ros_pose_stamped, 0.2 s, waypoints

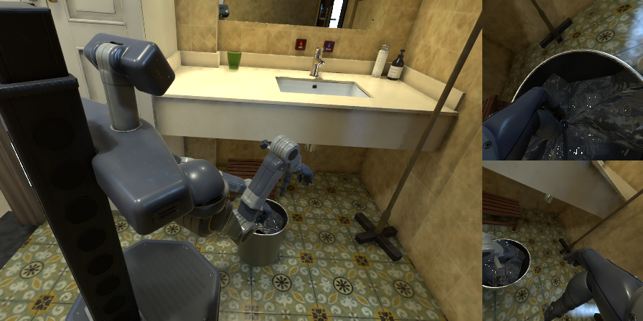R 513 -186 587, 0 0 -100, 100 0 0, 96, tips 15 -12 123, 21 106 124, 4 106 125, -13 107 122, -28 104 102. L 600 1 201, -16 7 -98, -91 39 18, 0, tips 10 -39 124, 17 -51 126, 4 -53 125, -13 -47 121, -28 -49 109. Camera -177 -577 1174, 61 58 -54, 72 -69 6
right_pose: {position: {x: 0.5130, y: -0.1858, z: 0.5873}, orientation: {x: -0.707, y: -0.707, z: 0.001, w: 0.000}}
right_gripper: {position: 0.0960}
right_thumb: {thumb_x: 0.0150, thumb_y: -0.0120, thumb_z: 0.1231}
right_index: {index_x: 0.0211, index_y: 0.1056, index_z: 0.1242}
right_middle: {middle_x: 0.0039, middle_y: 0.1062, middle_z: 0.1253}
right_ring: {ring_x: -0.0125, ring_y: 0.1067, ring_z: 0.1216}
right_little: {little_x: -0.0282, little_y: 0.1043, little_z: 0.1022}
left_pose: {position: {x: 0.6000, y: 0.0008, z: 0.2012}, orientation: {x: 0.549, y: -0.831, z: -0.074, w: 0.049}}
left_gripper: {position: 0.0000}
left_thumb: {thumb_x: 0.0103, thumb_y: -0.0386, thumb_z: 0.1236}
left_index: {index_x: 0.0170, index_y: -0.0512, index_z: 0.1256}
left_middle: {middle_x: 0.0039, middle_y: -0.0525, middle_z: 0.1248}
left_ring: {ring_x: -0.0127, ring_y: -0.0465, ring_z: 0.1207}
left_little: {little_x: -0.0278, little_y: -0.0488, little_z: 0.1094}

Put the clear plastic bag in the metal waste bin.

right_pose: {position: {x: 0.5130, y: -0.1857, z: 0.5655}, orientation: {x: -0.707, y: -0.707, z: 0.001, w: 0.000}}
left_pose: {position: {x: 0.5998, y: 0.0012, z: 0.1794}, orientation: {x: 0.550, y: -0.831, z: -0.073, w: 0.050}}
left_thumb: {thumb_x: 0.0176, thumb_y: -0.0589, thumb_z: 0.1156}
left_index: {index_x: 0.0195, index_y: -0.0369, index_z: 0.1203}
left_middle: {middle_x: 0.0039, middle_y: -0.0474, middle_z: 0.1219}
left_ring: {ring_x: -0.0129, ring_y: -0.0472, ring_z: 0.1211}
left_little: {little_x: -0.0279, little_y: -0.0494, little_z: 0.1094}
